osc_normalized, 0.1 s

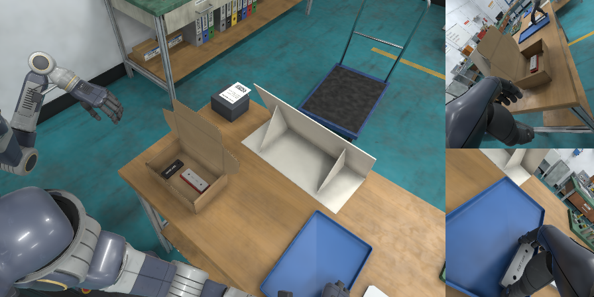R 424 -579 867, 2 0 -100, 100 6 2, 94, tips 15 -9 124, 21 97 127, 4 104 125, -13 101 121, -27 96 107. L 359 254 1016, 14 -12 -98, -43 89 -17, 60, tips 15 -9 125, 21 -84 125, 4 -84 126, -12 -85 122, -27 -87 109. Base. Camera 150 -492 1708, 44 43 -79, 69 -72 0

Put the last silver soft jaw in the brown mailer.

[0.005, 0.002, 0.026, 0.000, 0.000, 0.000, -0.25, 0.003, 0.095, -0.002, -0.003, -0.053, 0.009, 0.000, -0.029, 0.004, 0.000, -0.014, 0.003, 0.000, 0.000, 0.000, 0.002, -0.003, 0.000, 0.000, 0.000, 0.000, -0.25, 0.000, 0.000, 0.000, 0.000, 0.000, 0.000, 0.000, 0.000, 0.000, 0.000, 0.000, 0.000, 0.000, 0.000, 0.000, 0.000, 0.000, 0.000]
